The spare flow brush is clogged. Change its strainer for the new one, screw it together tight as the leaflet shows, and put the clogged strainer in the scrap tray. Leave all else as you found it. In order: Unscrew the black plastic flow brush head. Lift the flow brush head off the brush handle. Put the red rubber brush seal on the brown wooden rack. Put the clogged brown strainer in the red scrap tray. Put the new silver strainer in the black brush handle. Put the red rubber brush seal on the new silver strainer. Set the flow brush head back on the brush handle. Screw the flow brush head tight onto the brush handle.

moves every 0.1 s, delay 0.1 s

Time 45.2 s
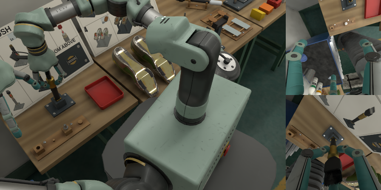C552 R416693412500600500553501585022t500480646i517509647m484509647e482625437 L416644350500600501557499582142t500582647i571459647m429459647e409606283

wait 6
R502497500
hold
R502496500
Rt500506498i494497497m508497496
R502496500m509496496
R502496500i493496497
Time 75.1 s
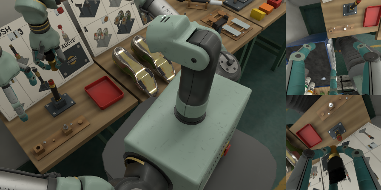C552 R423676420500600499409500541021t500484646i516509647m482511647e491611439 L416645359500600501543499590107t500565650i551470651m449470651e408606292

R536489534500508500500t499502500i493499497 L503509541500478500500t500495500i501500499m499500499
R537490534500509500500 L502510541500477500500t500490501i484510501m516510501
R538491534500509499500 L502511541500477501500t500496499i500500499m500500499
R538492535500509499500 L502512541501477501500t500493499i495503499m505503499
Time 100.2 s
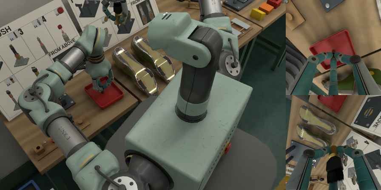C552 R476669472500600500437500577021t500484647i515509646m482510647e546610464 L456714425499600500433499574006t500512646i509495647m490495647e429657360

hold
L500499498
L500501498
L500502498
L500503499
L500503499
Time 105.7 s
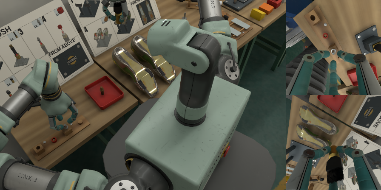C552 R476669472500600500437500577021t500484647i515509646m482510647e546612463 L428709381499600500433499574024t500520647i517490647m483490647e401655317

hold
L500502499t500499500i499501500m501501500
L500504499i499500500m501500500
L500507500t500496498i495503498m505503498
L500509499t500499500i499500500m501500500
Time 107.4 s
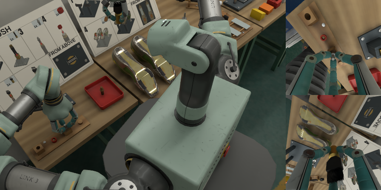C552 R476669472500600500437500577021t500484647i515509646m482510647e546612463 L427715382499600500433499574011t500513647i512493647m488493647e401659317

Lt500495500i495503500m505503500
Lt500498498i496502497m504502497
Lt500496497i494504495m507504495
hold
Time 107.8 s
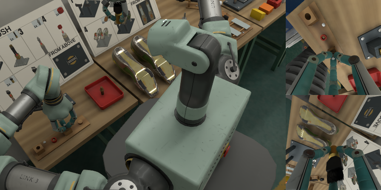C552 R476669472500600500437500577021t500484647i515509646m482510647e546612463 L427715382499600500433499574007t500511647i510494648m490495648e401659317

Li494503497
Lm506503497
hold
hold
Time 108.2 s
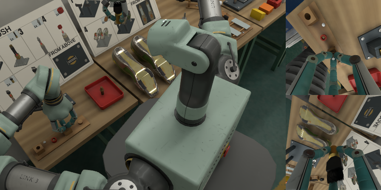C552 R476669472500600500437500577021t500484647i515509646m482510647e546612463 L427715382499600500433499574006t500511646i510494647m491495647e401660317

L501498498
L500496498
L500494498
L500492499
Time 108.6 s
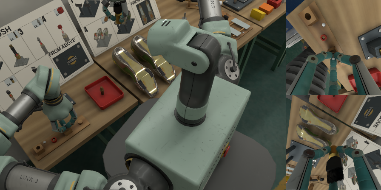C552 R476669472500600500437500577021t500484647i515509646m482510647e546612463 L427715382499600500433499574006t500511646i510494647m491495647e401659317

L501490499
L501488499
L501486499
L501485499
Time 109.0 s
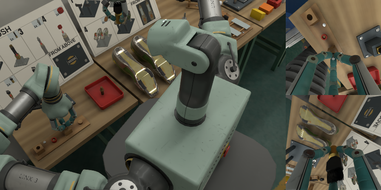C552 R476669472500600500437500577021t500484647i515509646m482510647e546612463 L427713382499600500433499574006t500511646i510494647m491495647e401658317

L500484499
L500484498
L500481499
L500477499
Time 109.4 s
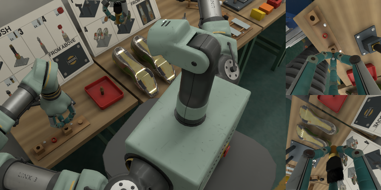C552 R476669472500600500437500577021t500484647i515509646m482510647e546612463 L427708382499600500433499574006t500511646i510494647m491495647e401654317

L500470501
L499465502
L498460504
L497458507
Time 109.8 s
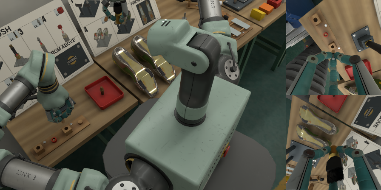C552 R476669472500600500437500577021t500484647i515509646m482510647e546612463 L427700382499600500433499574006t500511646i510494647m491495647e401648318

L495457511
L494458514
L493461519
L491464523
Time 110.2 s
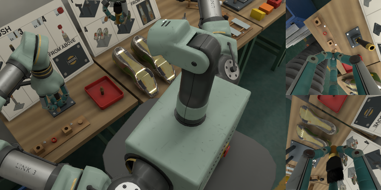C552 R476669472500600500437500577021t500484647i515509646m482510647e546612463 L426686386499600500433499574006t500511646i510494647m491495647e403638320

L489468528
L487473531
L486480535
L486487537
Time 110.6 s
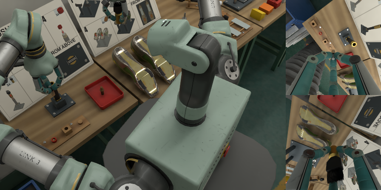C552 R476669472500600500437500577021t500484647i515509646m482510647e546612463 L422676395499600500433499574006t500511646i510494647m491495647e407629327

L486497536
L487505533
L490512526
L493516519
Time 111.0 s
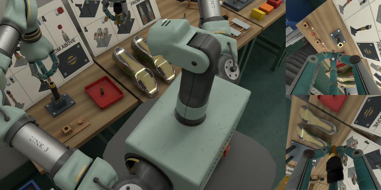C552 R476669472500600500437500577021t500484647i515509646m482510647e546612463 L417674408499600500433500574006t500511646i510494647m491495647e415627340

L496517510
L498515504
hold
L500503499
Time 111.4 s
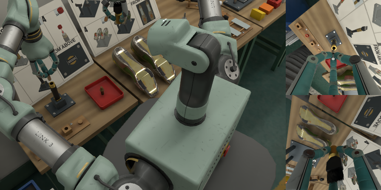C552 R476669472500600500437500577021t500484647i515509646m482510647e546612463 L415679412499600500433499574006t500511646i510494647m491495647e415630342

hold
hold
L501501499
L501502499
L501504499
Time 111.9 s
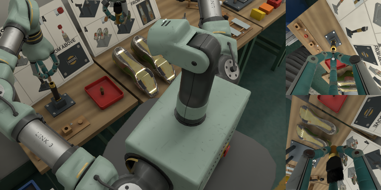C552 R476669472500600500437500577021t500484647i515509646m482510647e546612463 L415680413499600500433499574006t500511646i510494647m491495647e415631342

L501505498
L501505498
L501504498e500509503
L501502499
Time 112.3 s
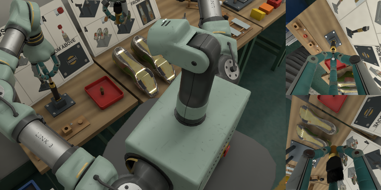C552 R476669472500600500437500577021t500484647i515509646m482510647e546612463 L415682413499600500433499574006t500511646i510494647m491495647e415632342

hold
hold
hold
L501499498
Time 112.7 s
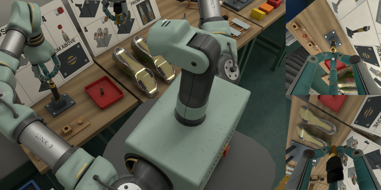C552 R476669472500600500437500577021t500484647i515509646m482510647e546612463 L415683413499600500433499574006t500511646i510494647m491495647e415634343

L501500498
hold
L501501498
L500502497
L500503497
L500503498
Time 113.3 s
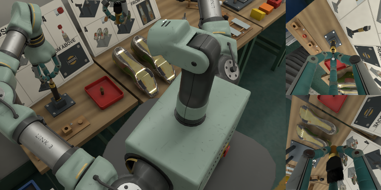C552 R476669472500600500437500577021t500484647i515509646m482510647e546612463 L416684413499600500433499574006t500511646i510494647m491495647e415634342

L501503498
L501504498
L501505498
L501506498
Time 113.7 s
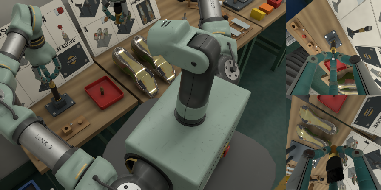C552 R476669472500600500437500577021t500484647i515509646m482510647e546612463 L416685413499600500433499574006t500511646i510494647m491495647e414635342

L501506499
L500506499
L500506499
L500505498
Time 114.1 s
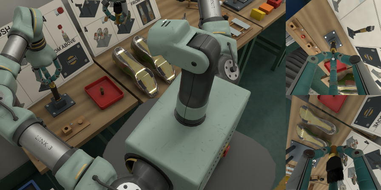C552 R476669472500600500437500577021t500484647i515509646m482510647e546612463 L416688413499600500433499574006t500511646i510494647m491495647e414637342

L501505498
L501504498
L501503498
L501502498
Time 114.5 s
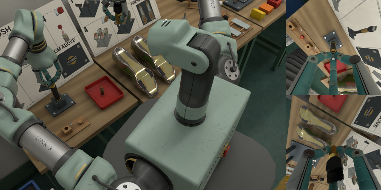C552 R476669472500600500437500577021t500484647i515509646m482510647e546612463 L416690413499600500433499574006t500511646i510494647m491495647e414638342

L501501498
L501501498
L501501498
hold
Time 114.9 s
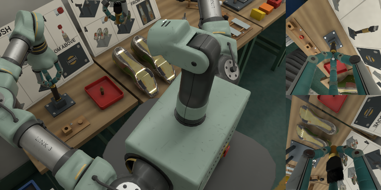C552 R476669472500600500437500577021t500484647i515509646m482510647e546612463 L416691413499600500433499574006t500511646i510494647m491495647e413639342

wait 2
L500500499t500498499i497502498m502501499
Lt500501500i499500500m501500500
Lt500502500i501499500m499499500
Lt500503500i503498500m497499500
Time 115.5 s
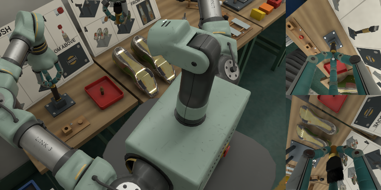C552 R476669472500600500437500577021t500484647i515509646m482510647e546612463 L416691413499600500433499574007t500511646i511494647m491495647e413639342

Lt500504500i504498500m496498500
Lt500508500i507496500m492495500
hold
hold
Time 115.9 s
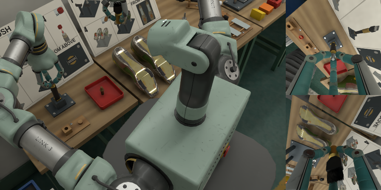C552 R476669472500600500437500577021t500484647i515509646m482510647e546612463 L416691413499600500433499574016t500516646i514492647m487493647e413639342

hold
hold
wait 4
Re497497502 L501493497
L501487497
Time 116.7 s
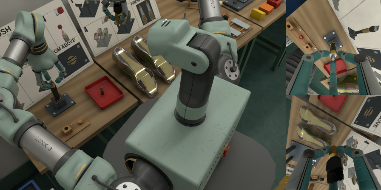C552 R476669472500600500437500577021t500484647i515509646m482510647e546612463 L416691413499600500433499574026t500521646i518490647m482489647e413639342

L500477496
L500471493t500501500
L500464486
L501460478
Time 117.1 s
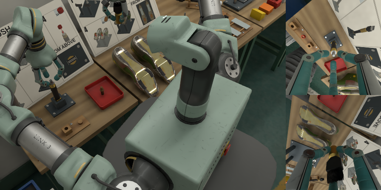C552 R476669472500600500437500577021t500484647i515509646m482510647e546611463 L416686412499600500433499574026t500521646i518490647m482489647e414635342

L502465464
L502476452i501499500m499500500
L501492443
L501507441
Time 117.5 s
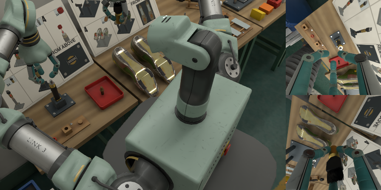C552 R476669472500600500437500577021t500484647i515509646m482510647e546611463 L416675403499600501433498574027t500522646i519490647m482489647e410628333

L502521444
L503532449t500501500m499499500
L502540456e483536463
L502546463
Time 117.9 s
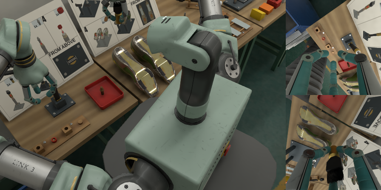C552 R476668472500600500437500577021t500484647i515509646m482510647e546611463 L416680385499600501433498574028t500522646i519489647m481489647e403632317

L501551470
L501554477i501500500
L501554483
L502552489
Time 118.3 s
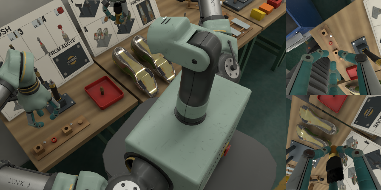C552 R476669472500600500437500577021t500484647i515509646m482510647e546611463 L417698374499600501433499574030t500523646i520489647m480488647e398648306

L502546493
L502540496
L501531498
L501524499
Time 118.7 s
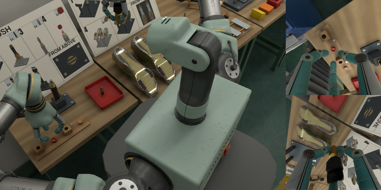C552 R476669472500600500437500577021t500484647i515509646m482510647e546611463 L417712372499600500433499574030t500523646i520489647m480488647e398655305

L501514499
hold
hold
hold
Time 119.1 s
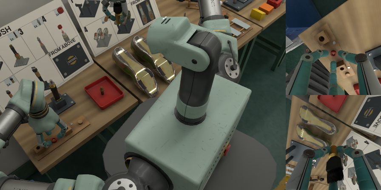C552 R476669472500600500437500577021t500484647i515509646m482510647e546611463 L417719372499600500433499574030t500523646i520489647m480488647e398659304

hold
hold
hold
L500499500
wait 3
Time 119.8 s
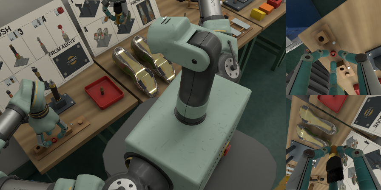C552 R476669472500600500437500577021t500484647i515509646m482510647e546611463 L417719372499600500433499574030t500523646i520489647m480488647e399659305

Li498501499m502501499
L501500499t500499500i499500500m501501500
L501502498
L501505498
L500506498
L500506499
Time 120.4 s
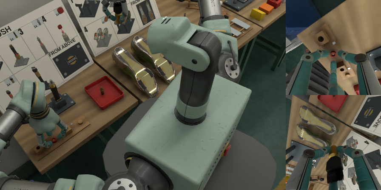C552 R476669472500600500437500577021t500484647i515509646m482510647e546611463 L417720372499600500433499574028t500522646i519489647m481489647e399660305

L500506499
L500505499
hold
L501502498
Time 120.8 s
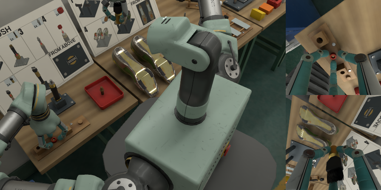C552 R476669472500600500437500577021t500484647i515509646m482510647e546611463 L417722372499600500433499574028t500522646i519489647m481489647e399661304

L501501498
L501502498
L500502499
L500499499m500499500
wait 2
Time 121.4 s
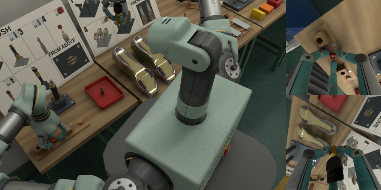C552 R476668472500600500437500577021t500484647i515509646m482510647e546611463 L417723372499600500433499574028t500522646i519489647m481490647e399662304

hold
hold
Li500500499
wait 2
Lt500497500i498502500m503502500
Lt500495500i497502501m504503500
Lm505503500
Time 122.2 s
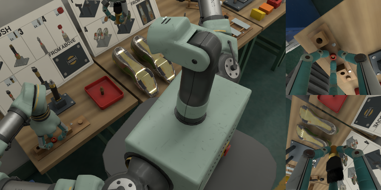C552 R476669472500600500437500577021t500484647i515509646m482510647e546611463 L417723372499600500433499574027t500521646i519489646m481489647e399662304

Lt500495500i496502500m505503500
Lt500495500i495503500m505503500
Lm505503500
L501500499t500499500i499500500m501501500
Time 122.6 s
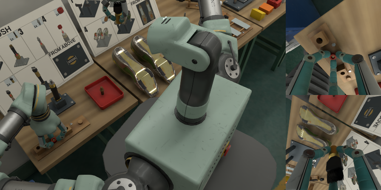C552 R476669472500600500437500577021t500484647i515509646m482510647e546611463 L417723372499600500433499574016t500515647i515491647m486492647e399662304

Lt500497498i495503497m505503497
Lt500496497i494503496m506503496
L500500498
Lt500496498
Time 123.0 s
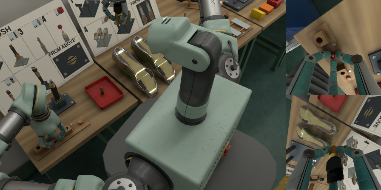C552 R476669472500600500437500577021t500484647i515509646m482510647e546611463 L417723372499600500433499574014t500514646i514492647m487493647e399662305

hold
Li495503498
hold
hold
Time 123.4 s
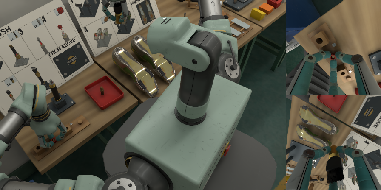C552 R476669472500600500437500577021t500484647i515509646m482510647e546611463 L417723372499600500433499574014t500514646i514492646m488493646e399662304

L500498499
hold
L500497499
L501496499
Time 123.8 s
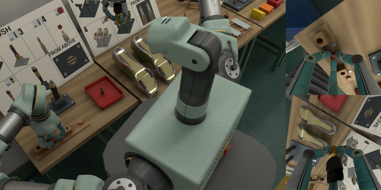C552 R476669472500600500437500577021t500484647i515509646m482510647e546611463 L417723372499600500433499574014t500514646i514492646m488493646e399662304

L501495499
L501495499
hold
L500497499
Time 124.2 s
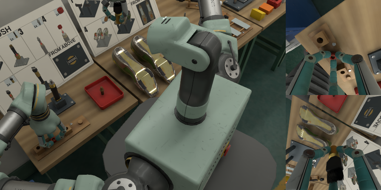C552 R476669472500600500437500577021t500484647i515509646m482510647e546611463 L417722372499600500433499574014t500514646i514492646m488493646e399661304

hold
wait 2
L501497499
L501496499
L501493499
